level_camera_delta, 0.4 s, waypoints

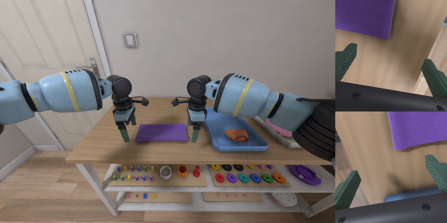R 109 343 383, -3 100 0, 0 0 100, 100. L -168 342 384, 3 100 0, -1 0 -100, 100. Base. Head 0 32. Camera 1185, 0 53 85, 100 0 0

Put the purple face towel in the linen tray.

R493503502500500500489 L507504501500500500489
